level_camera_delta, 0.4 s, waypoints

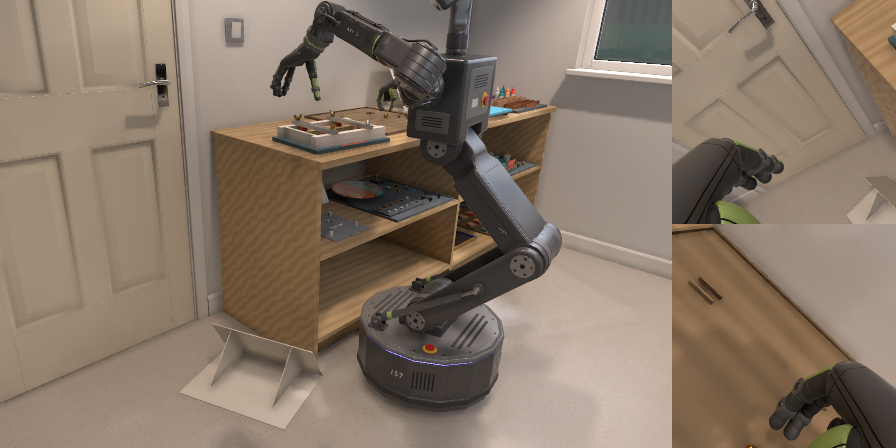R 244 382 2424, -1 100 0, -82 0 57, 30, tips 15 24 125, 24 69 126, 6 69 126, -10 40 66, -22 39 60. L -92 196 1437, 0 100 0, 83 0 -55, 96, tips 15 12 123, 21 -106 124, 4 -106 125, -13 -107 122, -28 -104 102. Base. Camera 1254, 1 37 93, 100 -3 0

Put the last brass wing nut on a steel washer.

R501530500499500499499t500500500i500500500m500501500r500500500l501500500 L500500500500500500500 B500500500
